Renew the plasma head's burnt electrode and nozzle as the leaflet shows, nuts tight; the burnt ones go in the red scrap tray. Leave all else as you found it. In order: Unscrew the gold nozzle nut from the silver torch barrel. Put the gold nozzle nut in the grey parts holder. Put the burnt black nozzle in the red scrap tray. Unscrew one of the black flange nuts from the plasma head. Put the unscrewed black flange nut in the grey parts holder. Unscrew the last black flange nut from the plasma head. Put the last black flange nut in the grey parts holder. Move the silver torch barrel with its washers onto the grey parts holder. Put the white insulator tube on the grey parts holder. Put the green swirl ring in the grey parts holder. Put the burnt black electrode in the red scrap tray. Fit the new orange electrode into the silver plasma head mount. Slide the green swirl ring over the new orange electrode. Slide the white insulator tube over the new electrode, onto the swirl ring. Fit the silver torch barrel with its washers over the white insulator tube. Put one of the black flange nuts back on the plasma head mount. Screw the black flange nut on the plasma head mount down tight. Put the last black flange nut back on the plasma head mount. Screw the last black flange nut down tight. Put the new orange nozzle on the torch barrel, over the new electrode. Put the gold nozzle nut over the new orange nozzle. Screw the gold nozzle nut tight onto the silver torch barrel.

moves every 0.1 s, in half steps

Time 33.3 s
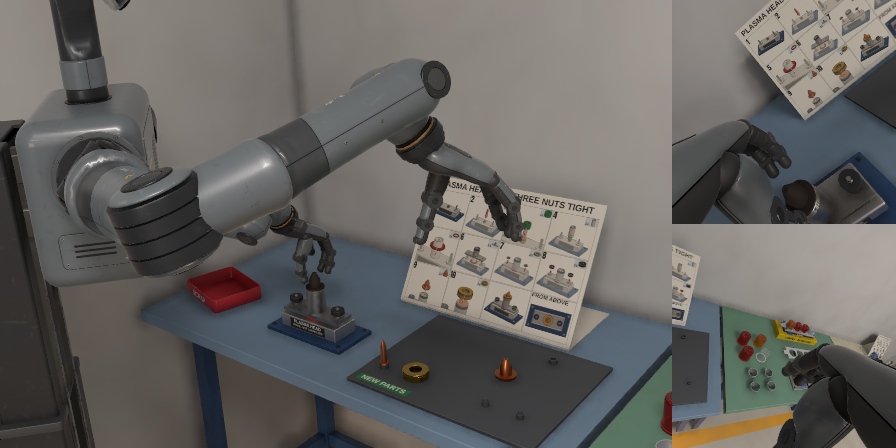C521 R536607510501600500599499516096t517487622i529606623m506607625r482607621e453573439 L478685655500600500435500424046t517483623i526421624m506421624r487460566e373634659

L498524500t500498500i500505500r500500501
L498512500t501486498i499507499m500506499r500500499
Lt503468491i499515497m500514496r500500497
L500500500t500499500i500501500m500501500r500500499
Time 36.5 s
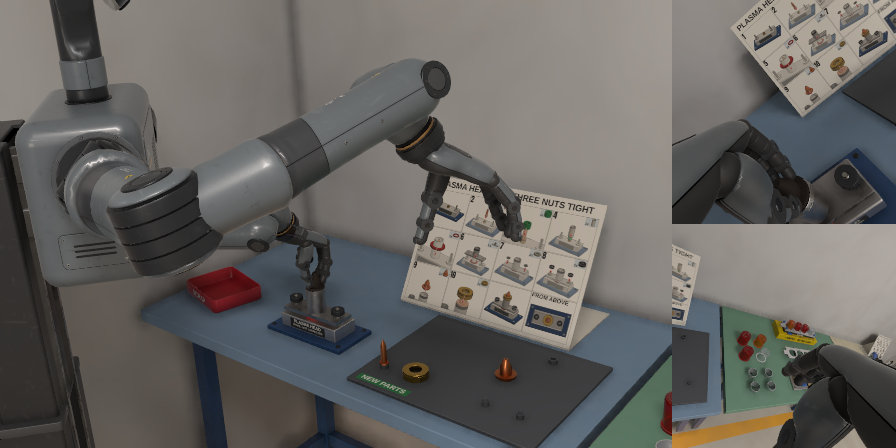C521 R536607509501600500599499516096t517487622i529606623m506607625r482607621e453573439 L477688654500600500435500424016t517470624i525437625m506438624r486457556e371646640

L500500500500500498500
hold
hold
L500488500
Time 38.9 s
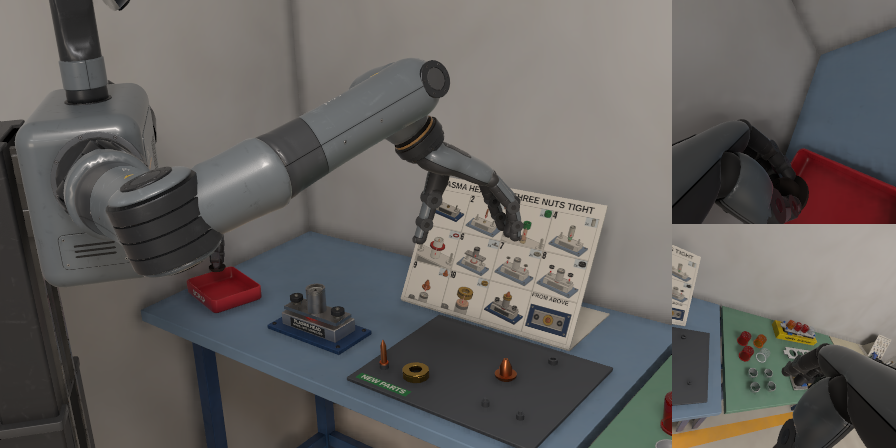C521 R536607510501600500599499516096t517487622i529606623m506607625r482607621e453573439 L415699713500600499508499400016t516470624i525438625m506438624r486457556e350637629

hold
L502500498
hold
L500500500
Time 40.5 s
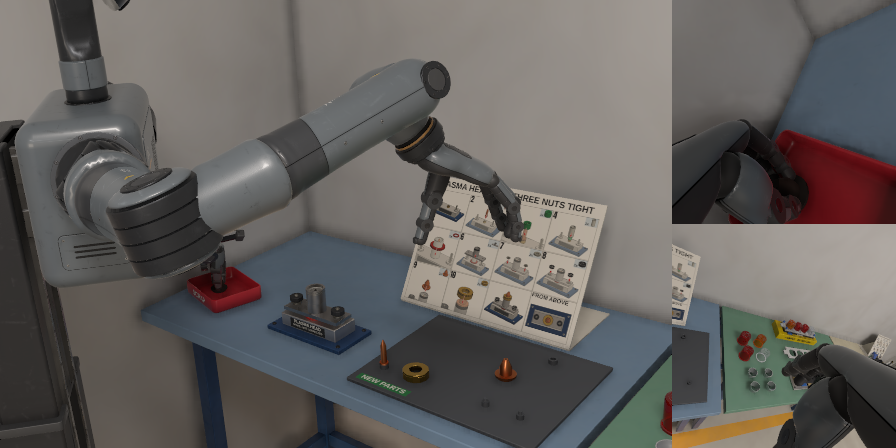C521 R536607509501600501599499516096t517487622i529606623m506607625r482607621e453573439 L415713713500600500508500400016t516470624i525438625m506438624r486457556e353640628

Lt502492498i500505499m500503499
Lt499500500i500501500m500501500
L500500500t499501500i500499500m500499500
Lt500501500i500498500m500498500
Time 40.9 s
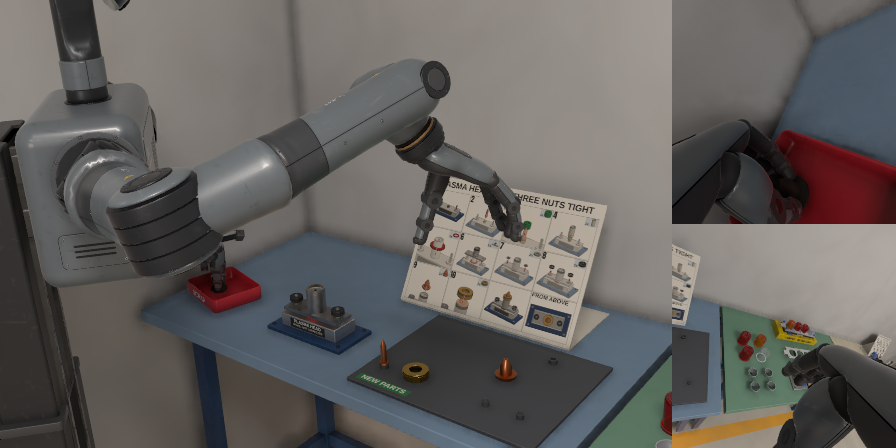C521 R536607510501600500599499516096t517487622i529606623m506607625r482607621e453573439 L415713713500600500508500400020t516472624i525436625m506437625r486457556e353640628

Lt500501500i500497500m500497500
Lt500502500i500497500m500497500
Lt500508500i501489500m500492500r500501504
Lt501507500i501489499r500501505
Lt501504500i501494499r500501505
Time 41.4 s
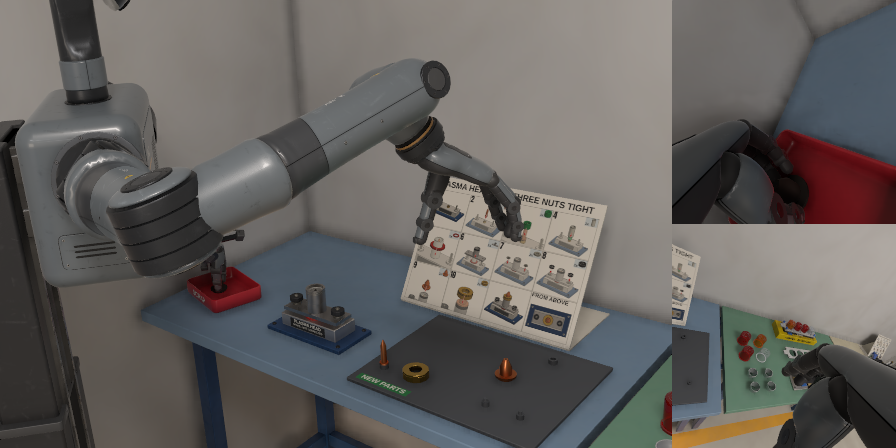C521 R536607510501600500599499516096t517487622i529606623m506607625r482607621e453573439 L415713713500600500509500400035t517479624i526426625m506429625r487458560e353640628

Li500500499r500501506
Li500502500r500501505
Lr500501504
hold
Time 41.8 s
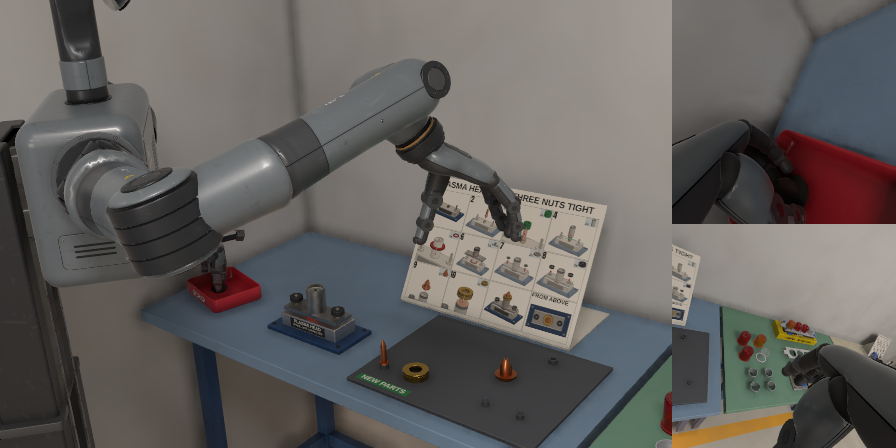C521 R536607510501600500599499516096t517487622i529606623m506607625r482607621e453573439 L415713713500600500508500400035t517479624i526427625m506428625r487460566e353640628

Lr500500501e507510489
L500498502500500498500m500499500e522526467
Le538536454
Le546536451
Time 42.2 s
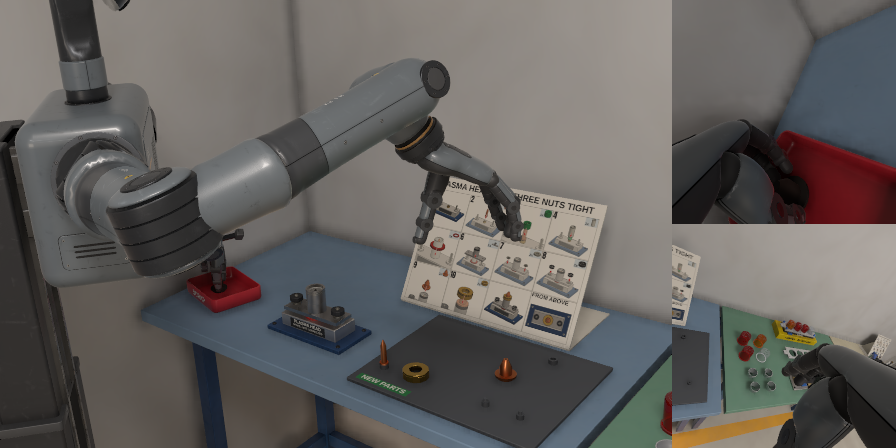C521 R536607510501600500599499516096t517487622i529606623m506607625r482607621e453573439 L415712713501600500508500400035t517479624i526427625m506428625r487460566e358645622

L500500502e550534454
L500500502e549530460
Le531518476
hold
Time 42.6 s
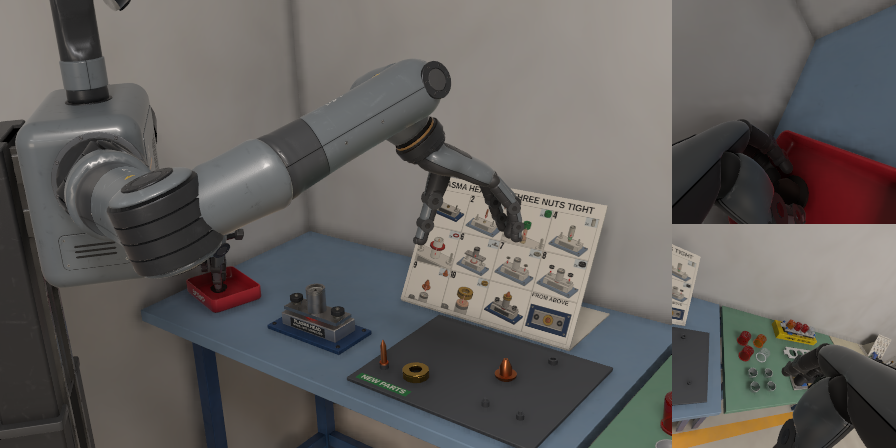C521 R536607510501600500599499516096t517487622i529606623m506607625r482607621e453573439 L415713713501600499508499400035t517479624i526427625m506428625r487460566e367650614

hold
L500498500
L500490498502502502500t500504500i500497500m500496500e489496505
L500478498e477488509
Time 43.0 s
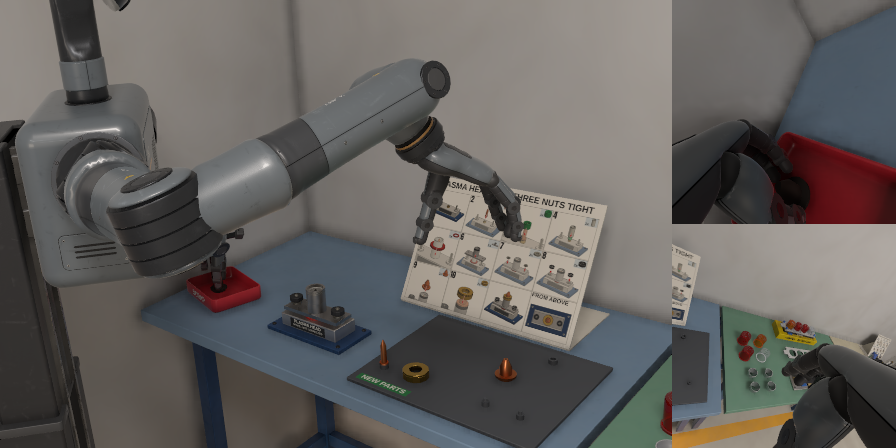C521 R536607510501600500599499516096t517487622i529606623m506607625r482607621e453573439 L415711713500600500508500400038t517481624i526426625m506426625r487460566e366650614

L500460498i500497500e463480520
L500448496500504500500e450468530
L512446485498516500500e442460531
L528448473498530500500e449464520
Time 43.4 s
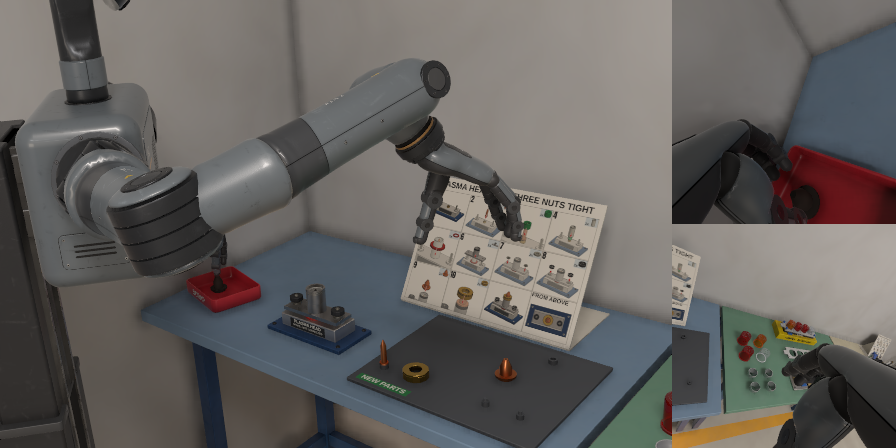C521 R536607510501600500599499516096t517487622i529606623m506607625r482607621e453573439 L417700711499600501499501400042t517483624i526424625m506424625r487460566e356644620

L539460461498536500500e465474508
L546470455498538500500
L548476454500538500500
L550482452500538500500
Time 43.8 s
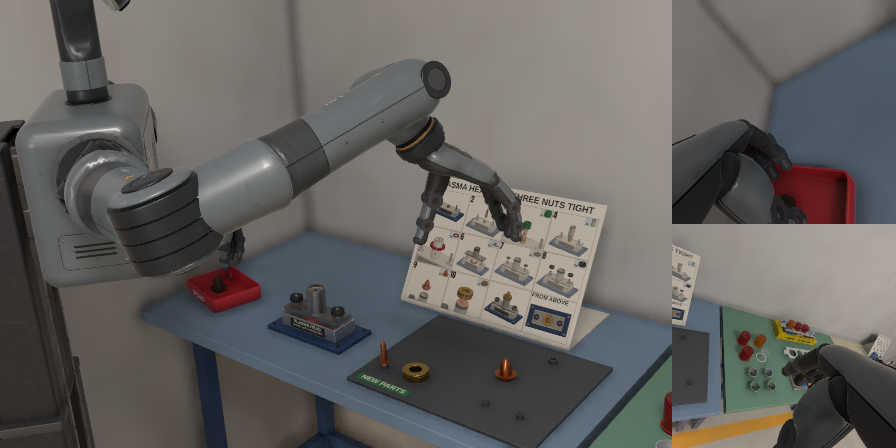C521 R536607509501600500599499516096t517487622i529606623m506607625r482607621e453573439 L427693701499600501471501404042t517483624i526424625m506424625r487460566e350639621

L550486452498538500500
L550486452498538498500
L551490450498538498500
L551492450500538500500
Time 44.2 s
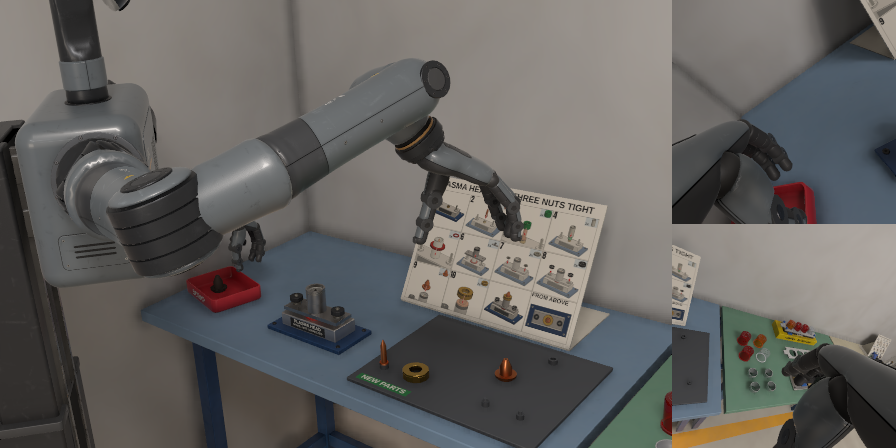C521 R536607510501600500599499516096t517487622i529606623m506607625r482607621e453573439 L439691690500600500444500417042t517483624i526424625m506424625r487460566e347636624

L551492450500538500500e494484533
L551494450498536500500
L552496452498536500500
L552496452498538500500
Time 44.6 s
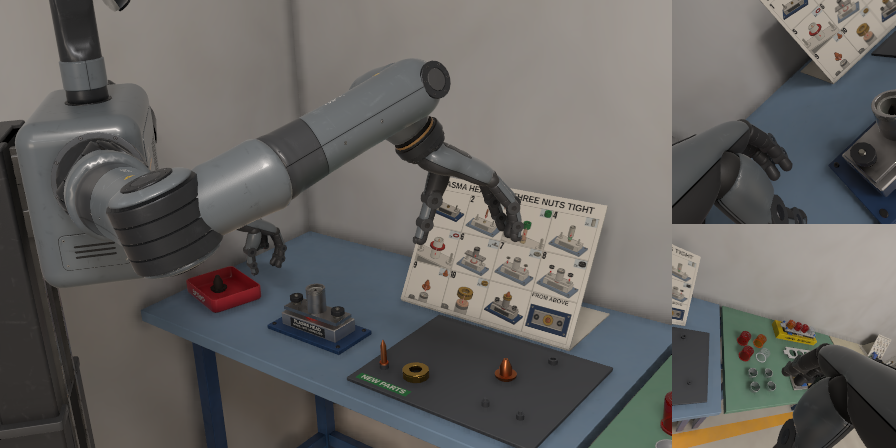C521 R536607510501600500599499516096t517487622i529606623m506607625r482607621e453573439 L450690679499600501423500436042t517483624i526424625m506424625r487460566e347633631

L551498450500538500500
L551502450500538498500
L551506450498538498500
L548510454498536500500
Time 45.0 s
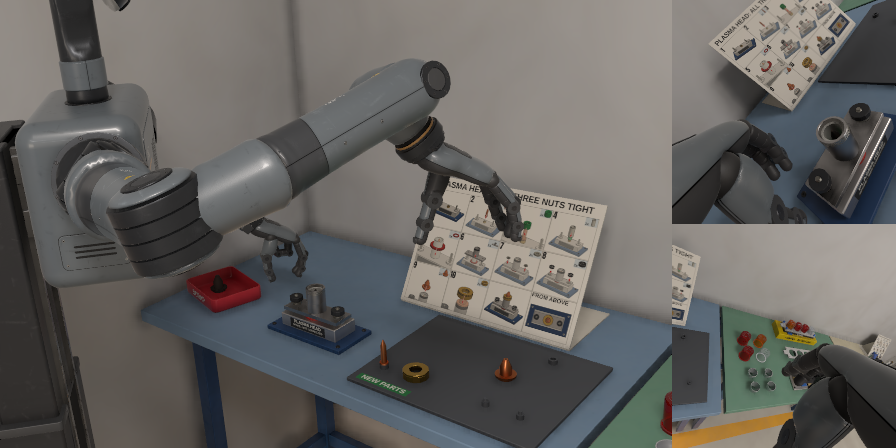C521 R536607509501600500599499516096t517487622i529606623m506607625r482607621e453573439 L462690668500600501408500461042t517483624i526424625m506424625r487460566e351632640

L536518468498526500500
L521522480498518500500
L507514491
L500504498
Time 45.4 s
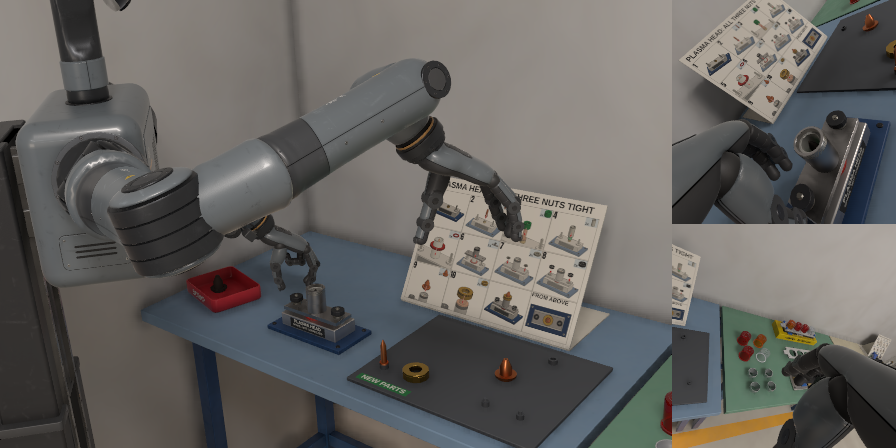C521 R536607510501600500599499516096t517487622i529606623m506607625r482607621e453573439 L466694665499600500404500472042t517483624i526424625m506424625r487460566e354633645

hold
hold
L500508500
L502518500502500500500
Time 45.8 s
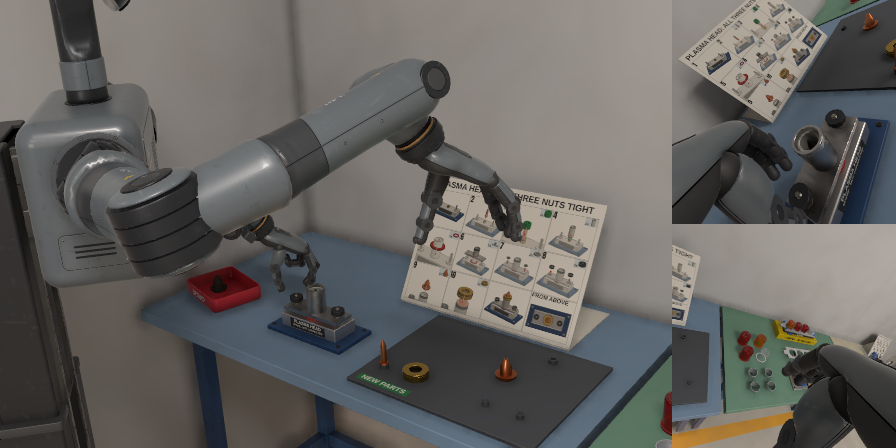C521 R536607510501600500599499516096t517487622i529606623m506607625r482607621e453573439 L466695665500600500404500472042t517483624i526424625m506424625r487460566e354633645

L502524500
L500526500
L498524500
L498522500
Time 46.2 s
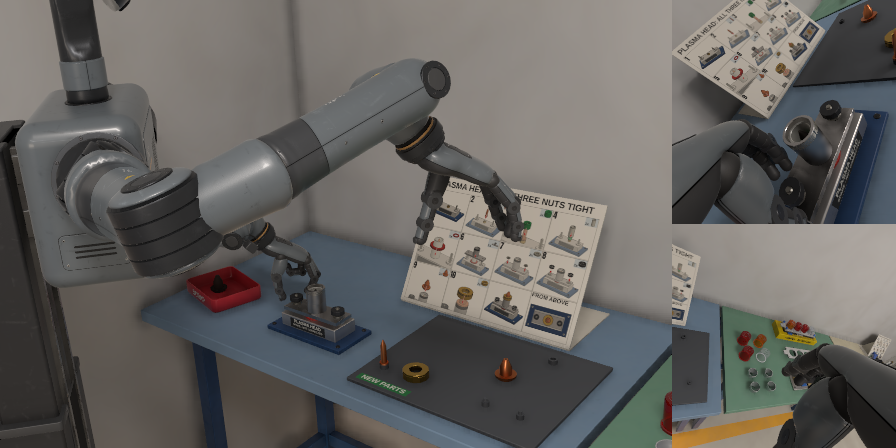C521 R536607510501600500599499516096t517487622i529606623m506607625r482607621e453573439 L466701665499600501404500472042t517483624i526424625m506424625r487460566e356635644

hold
L500504500
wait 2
Lt500495500i500503500m500503500
Lt500490500i499508500m500508500
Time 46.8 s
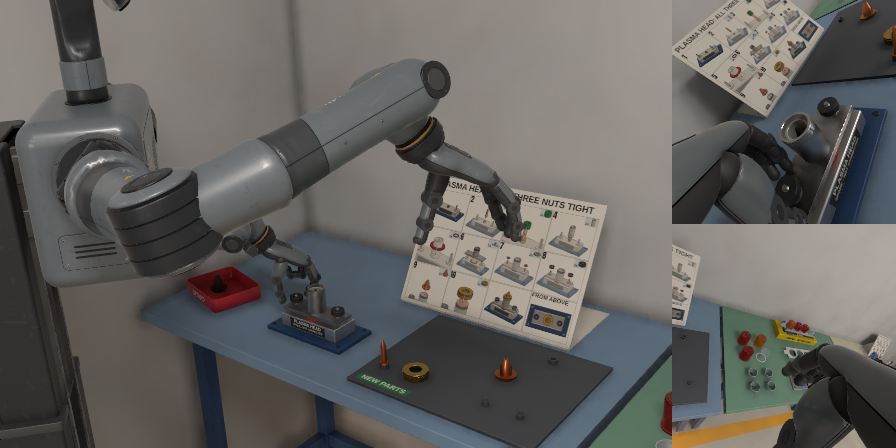C521 R536607510501600500599499516096t517487622i529606623m506607625r482607621e453573439 L466702664499600501404500472041t517482624i526425625m506424625r487460566e356635643

Lt500486500i499512500m500512500
Li499512500m500512500
Lt501491498i500503499m500504499
Lt502480493i499507497m500506496r500500497
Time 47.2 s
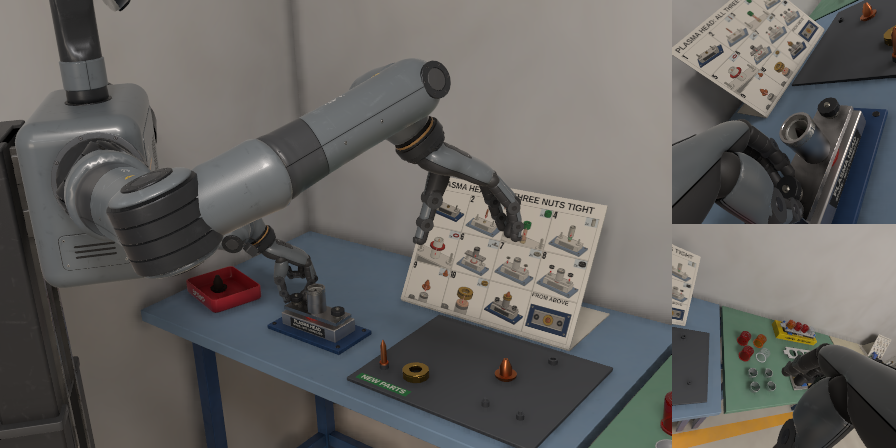C521 R536607510501600500599499516096t517487622i529606623m506607625r482607621e453573439 L466701664500600501404500472023t517473625i525434625m506434625r487460566e356635643

Lt504469487i499513495m500512494
Lt504468486i499515495m500514493r500500497
L502498500500498498500t504467485i499517494m500515493r500500497
R500500500 L502498502500488498500m500516493r500500497
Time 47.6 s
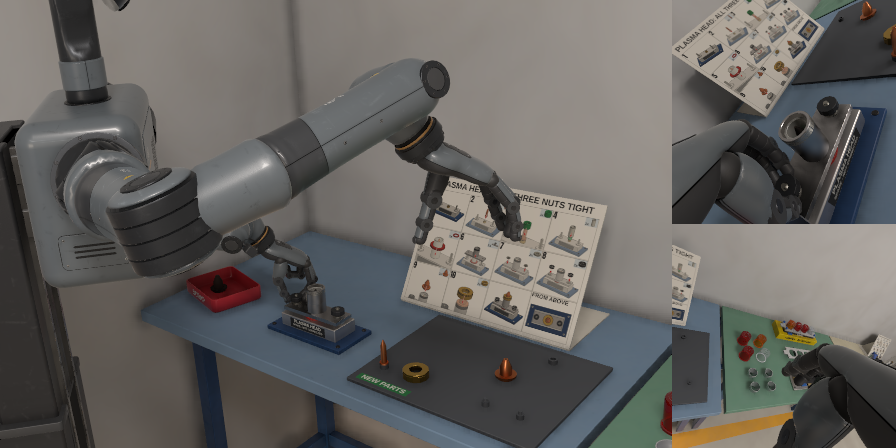C521 R536607510501600500599499516096t517487622i529606623m506607625r482607621e453573439 L465702664500600501404500471020t517470623i525434624m506434624r487460563e356636642

L502498502500472500500r500500497
L504498502500450500500t504467485m500515493r500500497
L504498502500432500500
L502498500500420500500r500499498e546550403
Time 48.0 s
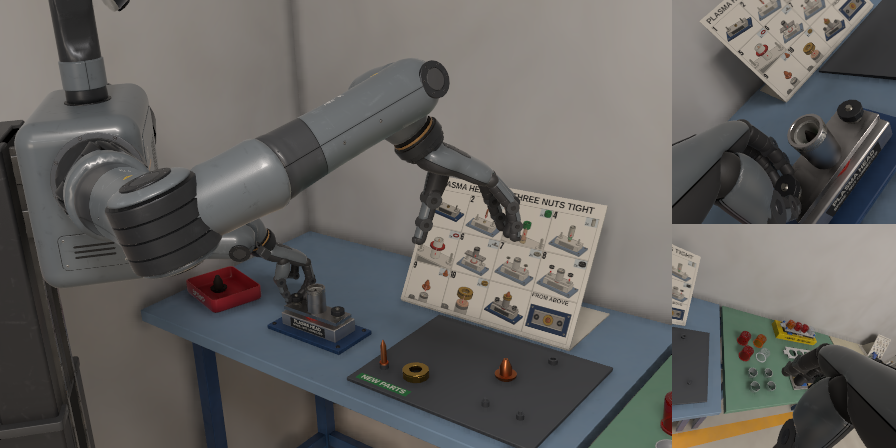C521 R536607509501600500599499516096t517487622i529606623m506607625r482607621e453573439 L465702664500600500420500440020t516470623i525434624m506434624r487459559e359645626

L502498500502416502500e547534449
L502498500502418502500e545524496
L502498500502422500500r500499499e547522510
L500498500502440500500e541516511
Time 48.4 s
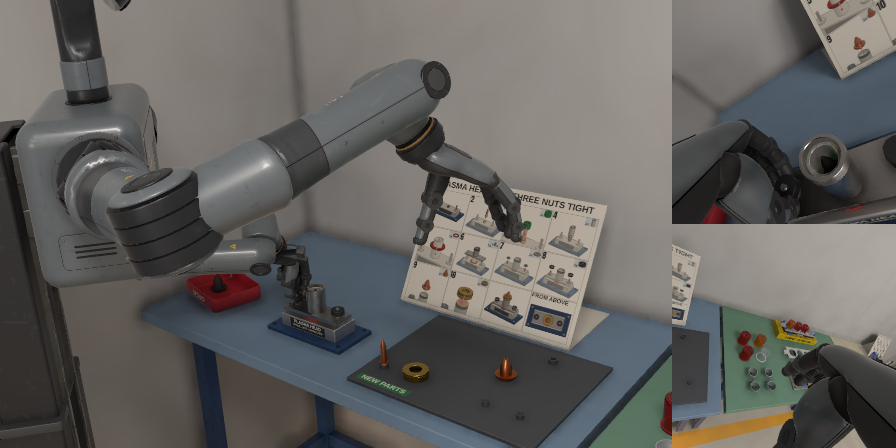C521 R536607510501600500599499516096t517487622i529606623m506607625r482607621e453573439 L466702663499600500468500405020t515470623i525434624m506434624r487458558e369651621

L500498500500460500500
L500498502500480500500t506470487i499515495m500514494r500499499
Lt506475490i499512496m500512495
Lt505477492i499511497m500511496
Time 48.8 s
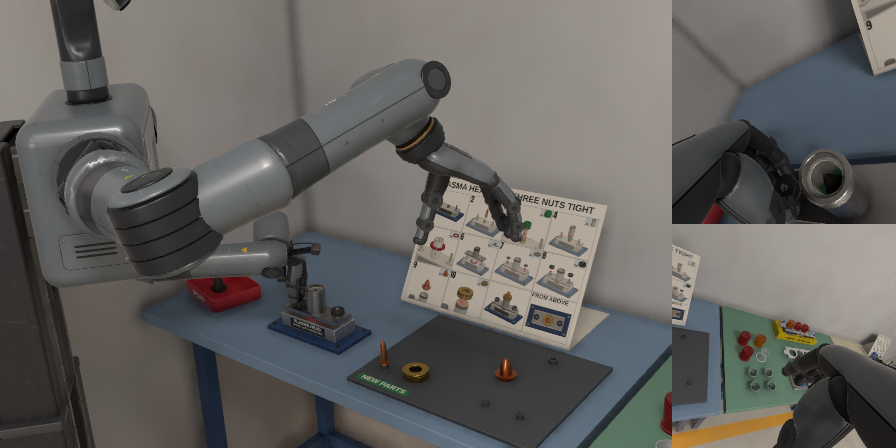C521 R536607509501600500599499516096t517487622i529606623m506607625r482607621e453573439 L466702663500600500486500401020t516470623i525434624m506434624r486457556e373653620

Lt505475491
Li499512496
Lt505472488i499514495m500513494
Lt502485495i499507498m500507497
Lt499500500i500500501m500501500
L500498500t500501500i500499500m500499500
Lt500501500i500498500m500498500
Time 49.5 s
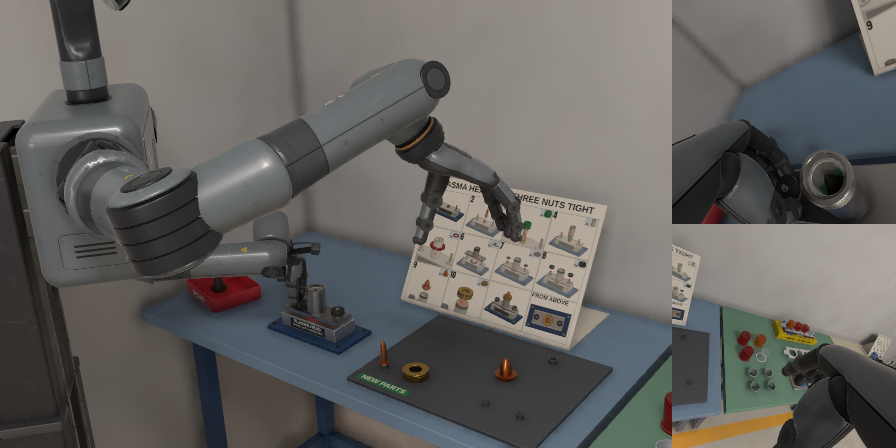C521 R536607510501600500599499516096t517487622i529606623m506607625r482607621e453573439 L466702664499600500486500401024t516473623i525432624m506432624r486457556e374653620

Lt500501500i500498500m500498500
Lt500502500i500497500m500497500
Lt501510500i501491500m500492500r500502504
Lr500503506
Li500495500m500496500r500503507
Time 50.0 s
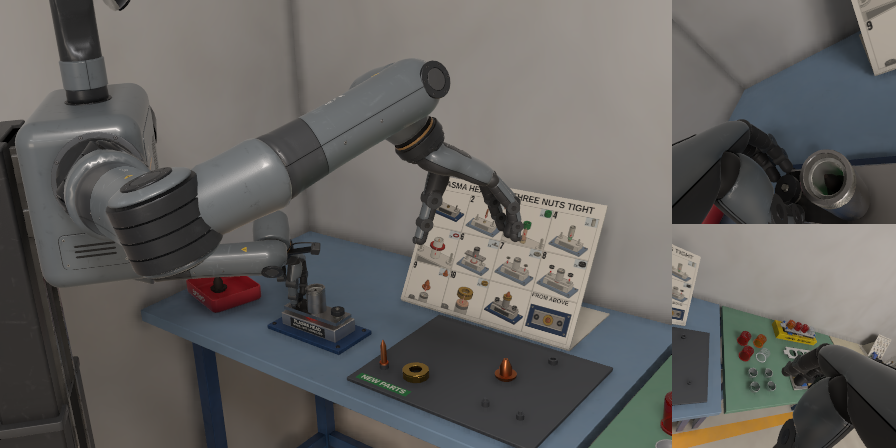C521 R536607510501600500599499516096t517487622i529606623m506607625r482607621e453573439 L466702664499600500486500401039t517480623i526424624m506425624r487459560e374653620

Lt500502500i500500501r500501506
Li500501500r500500504
hold
Lr500500501
Lr500500501
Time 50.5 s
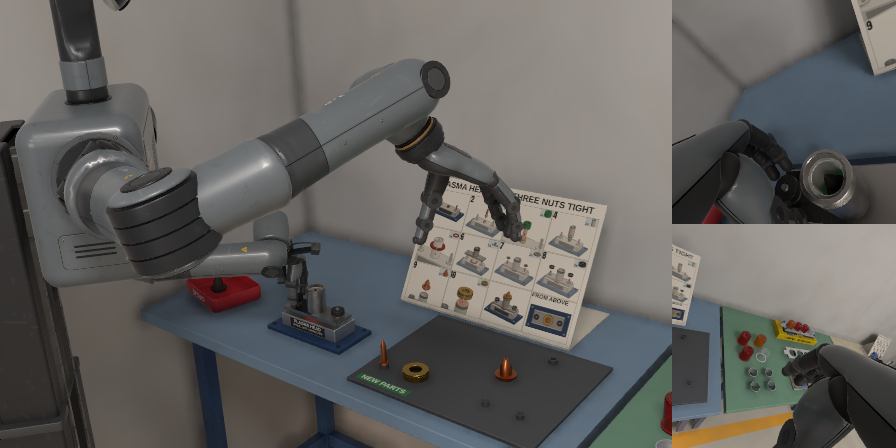C521 R536607510501600500599499516096t517487622i529606623m506607625r482607621e453573439 L466702664499600500486500401042t517482623i526424624m506424624r487460566e374653620

hold
L505500505500506500500
L515496512500518500500
L522496519500528500500
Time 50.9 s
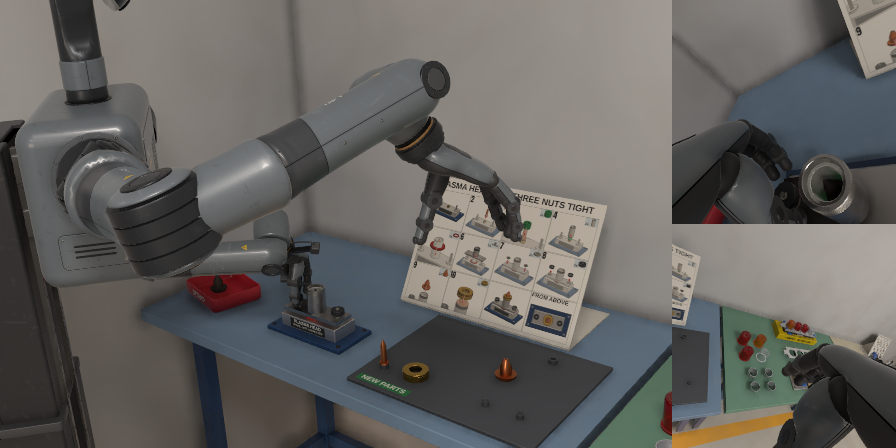C521 R536607509501600501599499516096t517487622i529606623m506607625r482607621e453573439 L468701665499600500477500403042t517482623i526424624m506424624r487460567e373652622

L527498524500530500500e499492542
L525498525500530500500e498490544
L519498527500530498500e493488539
L511500528500530498500t499494500e485484536
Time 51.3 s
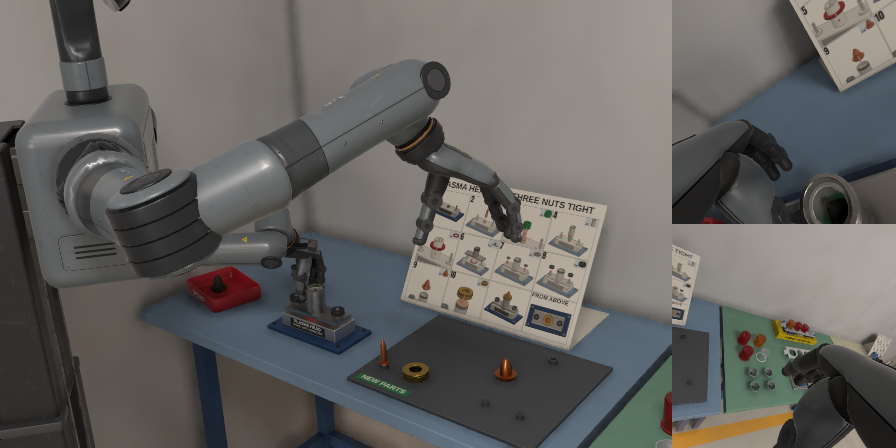C521 R536607509501600501599499516096t517487622i529606623m506607625r482607621e453573439 L474701670500600500455500411047t520488624i526424624m506424624r487460567e373650631

L499500526500530500500t498492499
L485500522500530500500t496492499
L476502517500530500500t493495499
R496498503 L469502506500524500500t492501500
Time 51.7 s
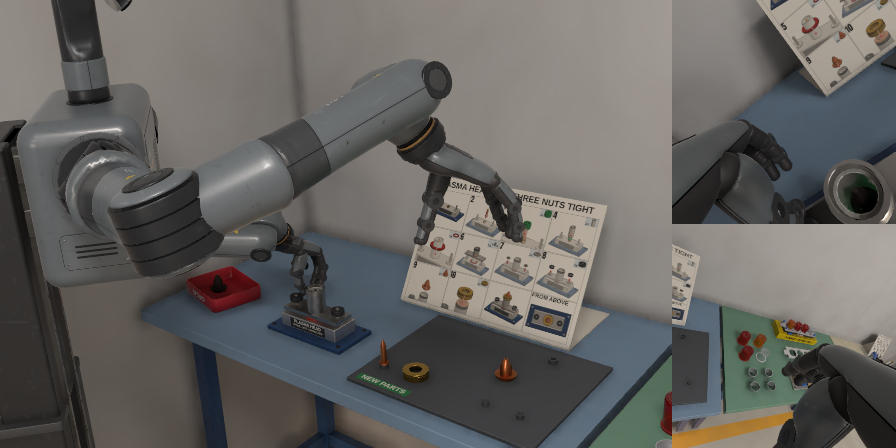C521 R536607510501600500599499516096t517487622i529606623m506607625r482607621e453573439 L472701674500600501437501422034t518474622i526424624m506424624r487460567e368646638

L468502496t493506501
R499500496 L476502485t495509501
R500500496 L485502474t498510501
L496500471t501507501
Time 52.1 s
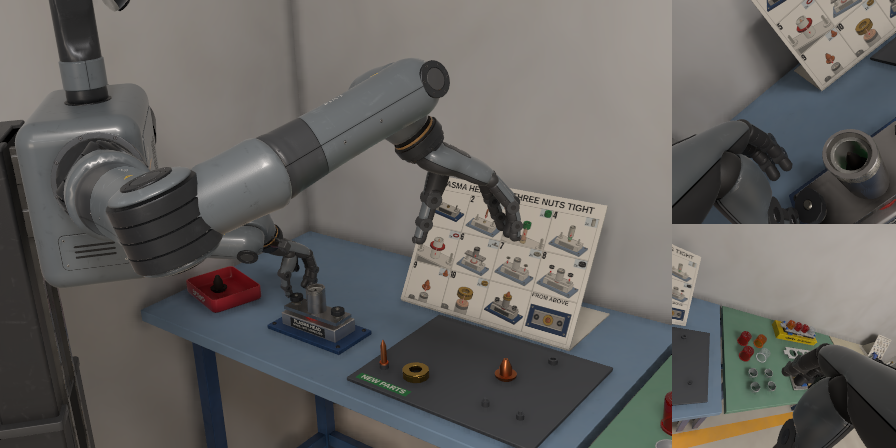C521 R536607510501600500599499516096t517487622i529606623m506607625r482607621e453573439 L467701671500600501435500424039t511480623i526424624m506424624r487460567e362643637

R500500498 L506500470500500500500t503507501
L517500474t505505501
L527500481t507502501
L529500492500500500500t507498500
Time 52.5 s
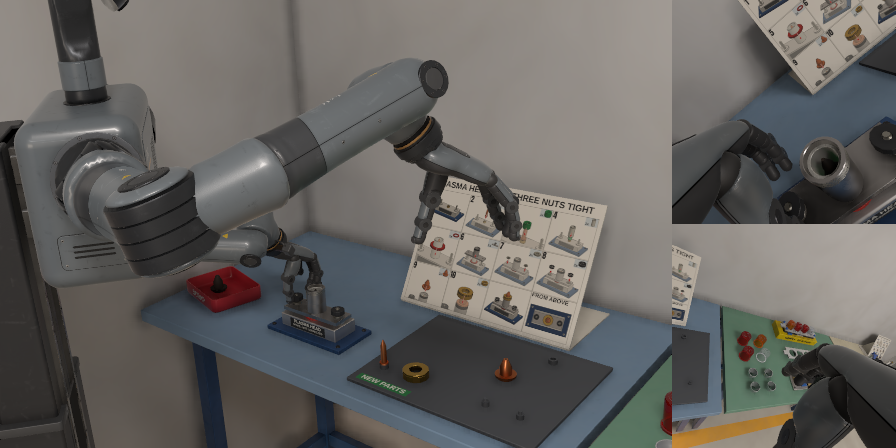C521 R536607509501600500599499516096t517487622i529606623m506607625r482607621e453573439 L470701666500600501435500424050t514490624i526424624m506424624r487460567e364645635

L530500504t507495500
L524500515t505492500
R501500504 L515498526t503491500e514498518
L502498529t500490499
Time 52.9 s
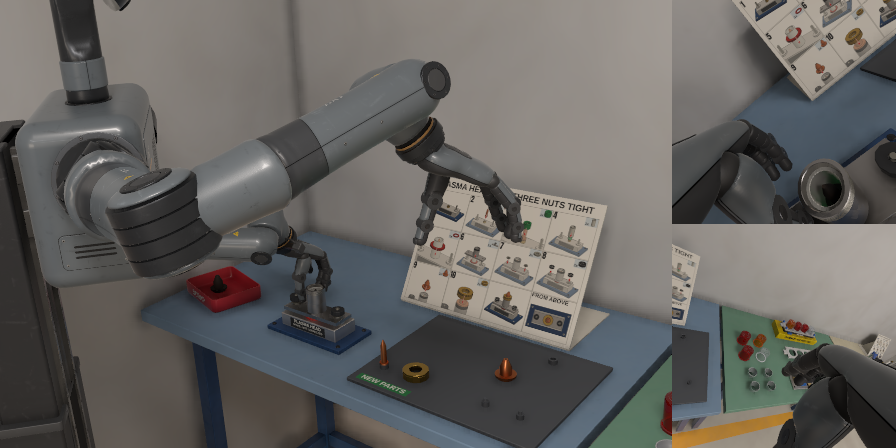C521 R536607509501600501599499516096t517487622i529606623m506607625r482607621e453573439 L475701669500600500434500425047t522487624i526424624m506424624r487460567e369646637

L492500529t497490499
L482500528t495492499
L471502521t493497500
R498498502 L467502510t493502500
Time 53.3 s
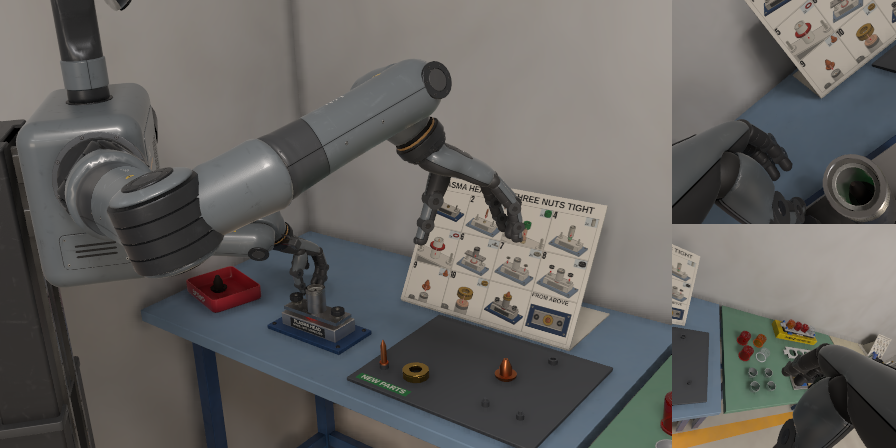C521 R536607510501600500599499516096t517487622i529606623m506607625r482607621e453573439 L472700674500600501435501424032t520473622i526424624m506424624r487460567e367645639

L468502498t493506501
L476502485t495510501
L485502476t497512501
L494504471t500513501
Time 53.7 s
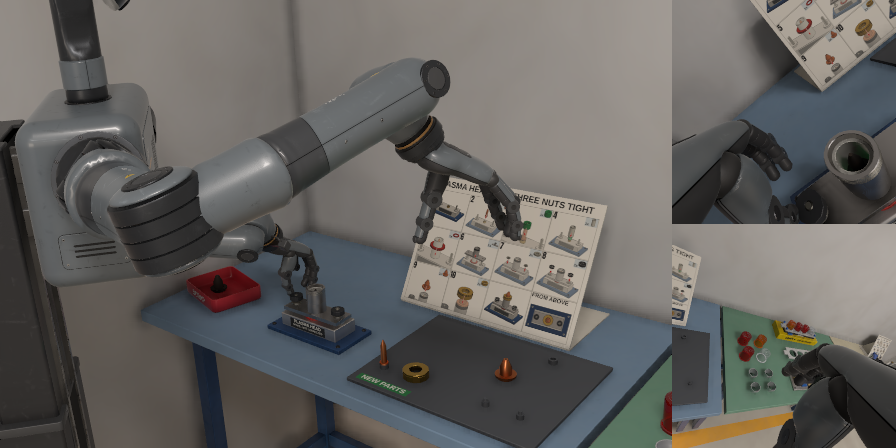C521 R536607510501600500599499516096t517487622i529606623m506607625r482607621e454573439 L467701671500600501434501425037t512478623i526424624m506424624r487460567e362643637

L504502470t502512501
R500500496 L517500474t504508501
L527500479t506504501
L529500492t506499501
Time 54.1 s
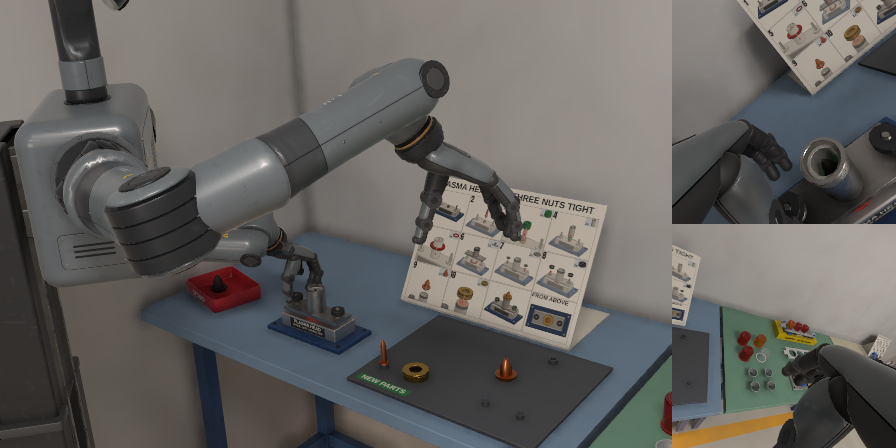C521 R536607509501600500599499516096t517487622i529606623m506607625r482607621e453573439 L470701666500600501434500425051t514492624i526424624m506424624r487460567e364645635

L528500503t506495500
L523500513t503493500
R500500504 L513498524t502491500e514500518
L502498529t500490500e506496519
